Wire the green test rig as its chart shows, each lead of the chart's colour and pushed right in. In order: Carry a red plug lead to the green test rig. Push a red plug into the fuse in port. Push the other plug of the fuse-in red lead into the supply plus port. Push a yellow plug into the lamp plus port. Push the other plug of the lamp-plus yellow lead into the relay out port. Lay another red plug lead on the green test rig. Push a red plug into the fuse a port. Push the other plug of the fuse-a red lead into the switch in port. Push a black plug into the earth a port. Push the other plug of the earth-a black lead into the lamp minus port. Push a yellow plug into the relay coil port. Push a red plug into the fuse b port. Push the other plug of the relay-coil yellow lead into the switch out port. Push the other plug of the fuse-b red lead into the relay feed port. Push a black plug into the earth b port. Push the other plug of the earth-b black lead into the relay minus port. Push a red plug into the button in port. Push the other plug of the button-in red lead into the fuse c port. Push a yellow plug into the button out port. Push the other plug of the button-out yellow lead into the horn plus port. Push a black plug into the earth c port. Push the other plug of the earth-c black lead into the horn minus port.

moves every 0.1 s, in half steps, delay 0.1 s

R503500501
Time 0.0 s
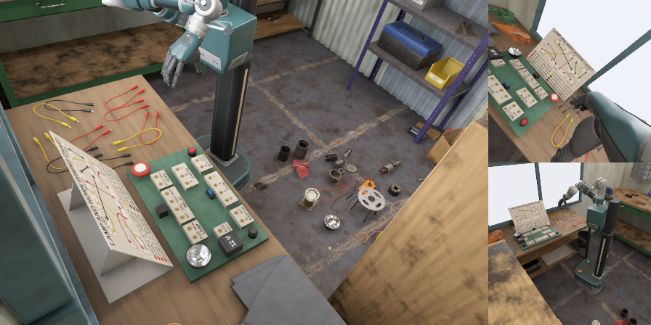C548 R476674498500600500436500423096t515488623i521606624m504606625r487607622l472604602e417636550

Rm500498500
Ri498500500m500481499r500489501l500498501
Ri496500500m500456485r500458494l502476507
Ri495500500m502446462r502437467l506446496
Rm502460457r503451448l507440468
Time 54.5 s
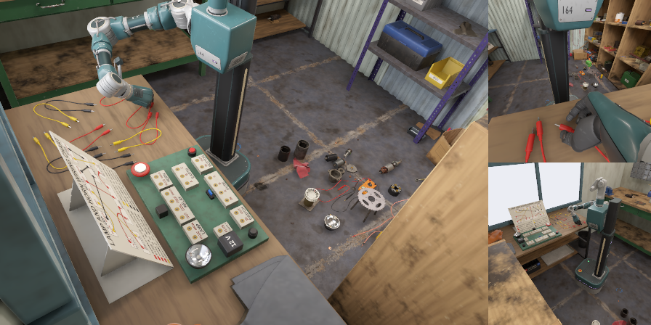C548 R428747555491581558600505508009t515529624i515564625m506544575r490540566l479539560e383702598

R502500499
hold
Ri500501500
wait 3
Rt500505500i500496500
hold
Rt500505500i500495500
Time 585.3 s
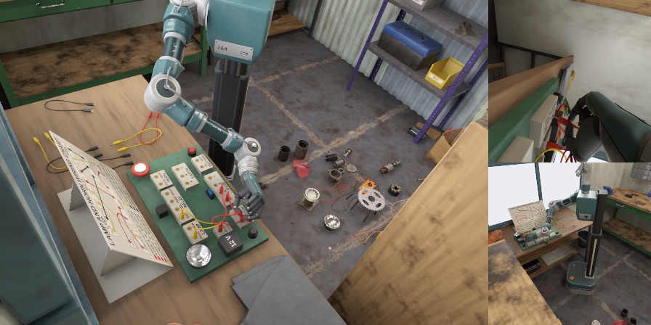C548 R528732406449544426580490440000t517536606i519556608m507545562r490543555l478542550e461675475

R501502502
hold
R503502501
hold
R501502502
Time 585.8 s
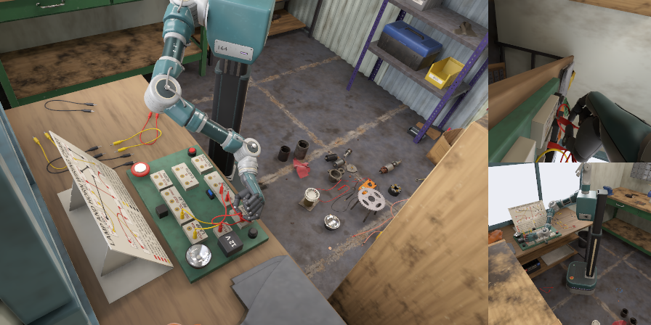C548 R528733406449544426580490440000t517536606i519556608m507545562r490543555l478542550e461675475

Rt502512494i502489494
R501502502t503513493i503488493
Rt503515492i503487492
hold
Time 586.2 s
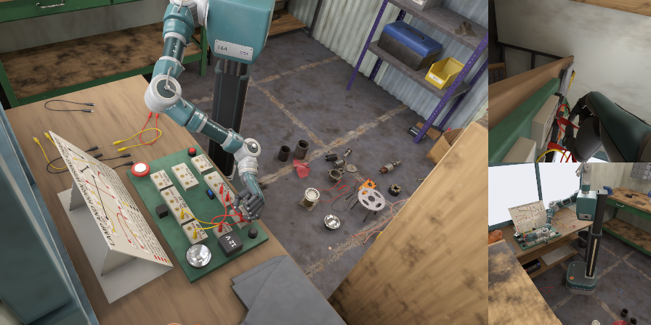C548 R528733406449544426580490440000t516536606i519556608m507545562r490543555l478542550e461675475

hold
R503502503497500503500t503514492
R504502505494500506500e506516506
R504504505492500509500
R504504505492500509500e506524511
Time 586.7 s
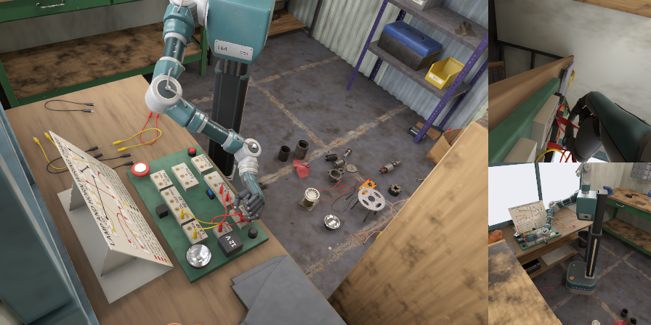C548 R529733406448540424580491440000t516536606i519556608m507545562r490543555l478542550e462677476

R504504505492500509500t503513493i503488493
R504504505494500508500e504524511
R504504505494500508500
R504504505492500507500e506522513
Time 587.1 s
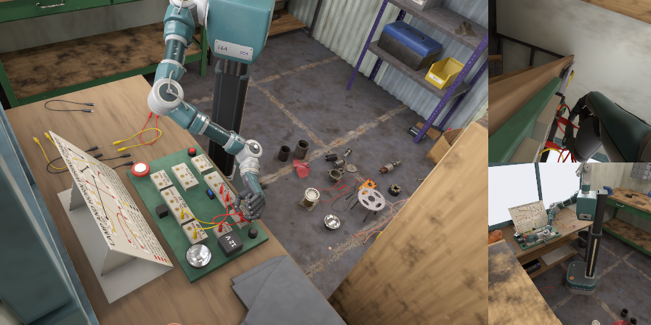C548 R529733407446534423580493441000t516536606i518556608m507545562r490543555l478542550e463680477

R504504505492500507500e506522513
R504504505492500509500
Re504514507
hold
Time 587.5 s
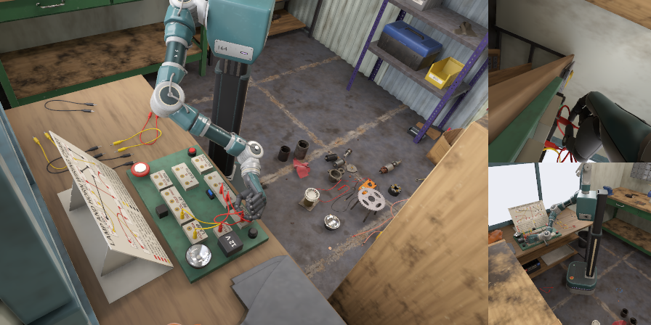C548 R529733407445528421581494441000t517536606i519556608m507545562r490543555l478542550e464684479

hold
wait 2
R501504502
R501506502e501512508
hold
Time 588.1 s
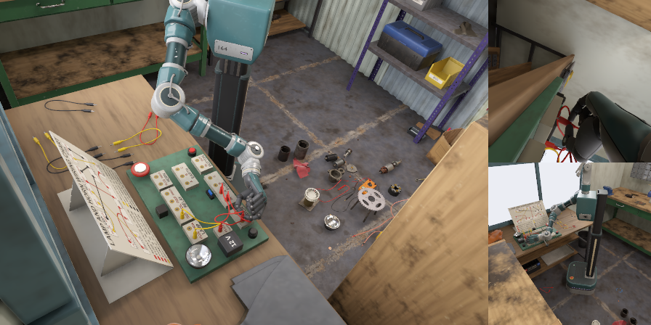C548 R530733407444526421581494441000t517536606i519556608m507545562r490543555l478542550e464685479

hold
hold
hold
hold
R503502501e500510506
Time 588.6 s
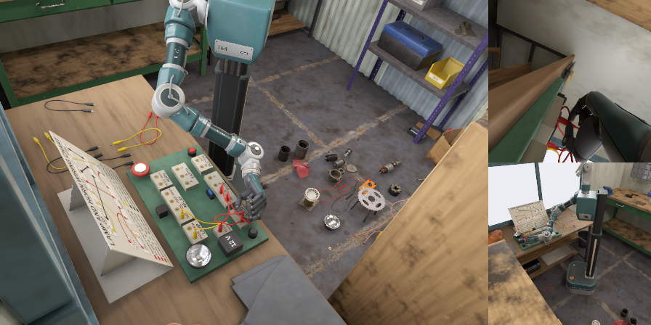C548 R530733407444526421581495441000t517536606i519556608m507545562r490543555l478542550e464686480

R503504501
hold
hold
hold
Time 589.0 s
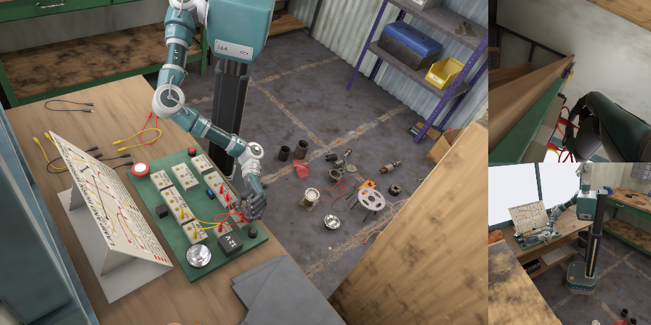C548 R530733407444526421581494441000t516536606i519556608m507545562r490543555l478542550e464687481

hold
hold
R501506504e499514509
R501510504
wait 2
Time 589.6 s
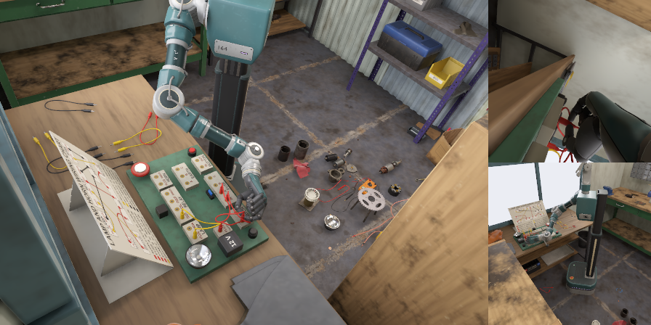C548 R530734407444526421581494441000t516536606i519556608m507545562r490543555l478542550e464689482

hold
hold
hold
R501504502t501506497i501494497e499512509
R501502502t501500500i500499500
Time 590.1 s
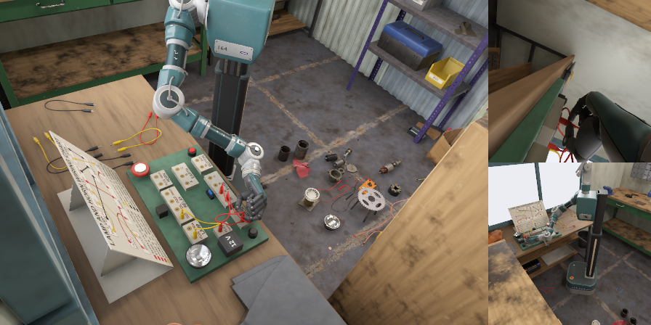C548 R530734407444526421581494441000t516536606i519556608m507545562r490543555l478542550e464690483

Rt500499500i500501500
Rt500498500i500502500
Rt500497500i500502499
Rt500497500i499503500
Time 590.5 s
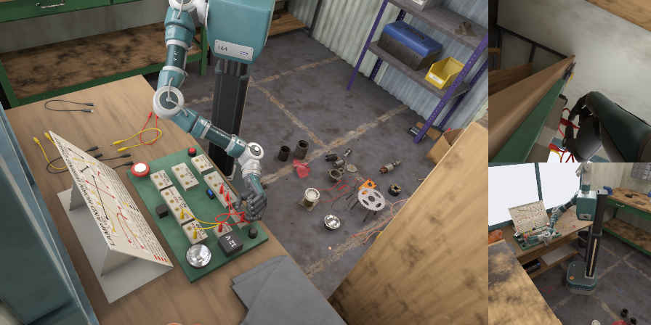C548 R530734407444527421581495441002t516534606i518558608m507545562r490543555l478542550e464690483

Rt501495500i499507500m500499504r500499504l501498502
Rt501497500m500498507l501498505
Rm500498508r500498507l500499504
Rt501500500m500500506r500499504l500499503
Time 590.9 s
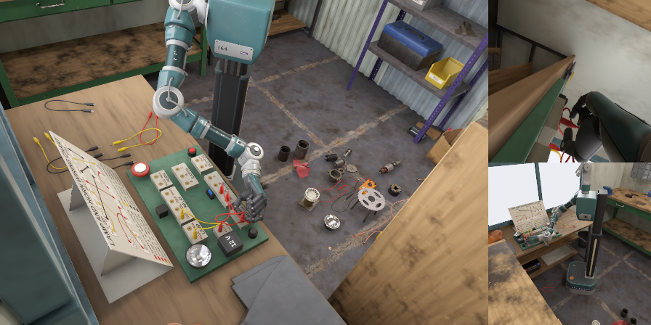C548 R530734407444526421581495441009t517529606i517564608m507543567r490542559l479540554e464690483

R504498505i500500499m500501505l500499504
R505498509r500500502
R510496516l500501503e501514510
R513496519r500500502l501500502
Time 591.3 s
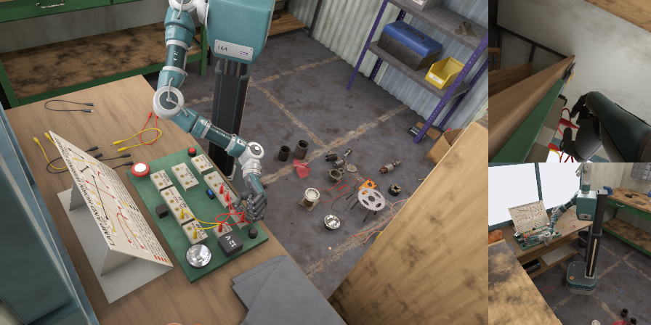C548 R530734408444526421581495441009t517530606i518565607m507544573r490541563l478539558e464691483

R514500523m500500501r500500502e506522517
R516502522
R515506518e508522518
R510506511
